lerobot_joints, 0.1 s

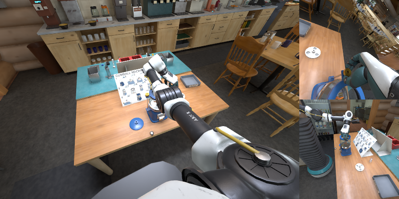R joints 61 9 27 -29 -104 115, 554 -427 291, 0 0 -100, -59 -81 0, 25, tips 15 26 124, 24 66 125, 6 66 125, -10 40 66, -21 39 59. Torso joints 458. Base. Head -25 48. Camera 64 -37 839, 61 -28 -75, -42 -91 0
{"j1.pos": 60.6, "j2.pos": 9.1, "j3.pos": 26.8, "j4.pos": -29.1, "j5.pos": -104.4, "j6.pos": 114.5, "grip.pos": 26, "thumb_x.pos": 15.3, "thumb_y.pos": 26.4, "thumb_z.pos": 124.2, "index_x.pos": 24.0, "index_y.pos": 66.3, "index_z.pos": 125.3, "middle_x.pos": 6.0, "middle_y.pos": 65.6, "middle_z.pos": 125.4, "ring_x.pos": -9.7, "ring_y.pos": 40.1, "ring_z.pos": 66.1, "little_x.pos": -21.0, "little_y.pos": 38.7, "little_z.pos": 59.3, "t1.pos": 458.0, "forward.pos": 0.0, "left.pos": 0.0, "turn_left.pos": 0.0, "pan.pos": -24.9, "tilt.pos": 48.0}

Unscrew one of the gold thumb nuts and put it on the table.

{"j1.pos": 59.9, "j2.pos": 9.2, "j3.pos": 27.9, "j4.pos": -29.2, "j5.pos": -104.3, "j6.pos": 113.4, "grip.pos": 21, "thumb_x.pos": 15.3, "thumb_y.pos": 31.4, "thumb_z.pos": 123.2, "index_x.pos": 23.9, "index_y.pos": 65.3, "index_z.pos": 125.2, "middle_x.pos": 6.0, "middle_y.pos": 65.1, "middle_z.pos": 125.3, "ring_x.pos": -9.8, "ring_y.pos": 40.1, "ring_z.pos": 65.8, "little_x.pos": -20.8, "little_y.pos": 38.6, "little_z.pos": 59.2, "t1.pos": 458.0, "forward.pos": 0.1, "left.pos": -0.2, "turn_left.pos": 0.0, "pan.pos": -24.8, "tilt.pos": 48.1}
